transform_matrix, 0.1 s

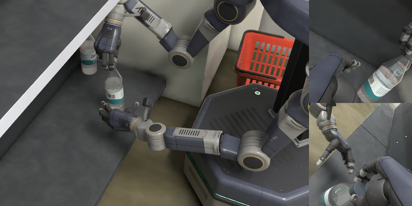R 416 -388 250, 0 0 -100, 67 74 0, 22, tips 15 26 125, 24 62 126, 6 64 126, -10 43 56, -22 42 51. L 423 -296 139, -31 -89 -34, -94 33 0, 96, tips 15 12 123, 21 -106 124, 4 -106 125, -13 -107 122, -28 -104 102. Camera 776 730 1224, -30 -64 -70, -92 39 4
right matrix: -0.742 0.670 -0.002 0.416 0.670 0.742 -0.004 -0.388 -0.001 -0.004 -1.000 0.250; gripper: 0.022; thumb: 0.015 0.026 0.125; index: 0.024 0.062 0.126; middle: 0.006 0.064 0.126; ring: -0.010 0.043 0.056; little: -0.022 0.042 0.051
left matrix: -0.115 -0.943 -0.312 0.423 -0.322 0.333 -0.886 -0.296 0.940 -0.001 -0.342 0.139; gripper: 0.096; thumb: 0.015 0.012 0.123; index: 0.021 -0.106 0.124; middle: 0.004 -0.106 0.125; ring: -0.013 -0.107 0.122; little: -0.028 -0.104 0.102

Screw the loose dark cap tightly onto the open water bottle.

right matrix: -0.865 0.501 0.000 0.407 0.501 0.865 0.009 -0.371 0.005 0.008 -1.000 0.249; gripper: 0.007; thumb: 0.018 0.049 0.117; index: 0.022 0.049 0.121; middle: 0.006 0.055 0.122; ring: -0.011 0.043 0.056; little: -0.021 0.041 0.051
left matrix: -0.116 -0.943 -0.311 0.415 -0.322 0.332 -0.887 -0.319 0.940 -0.003 -0.342 0.132
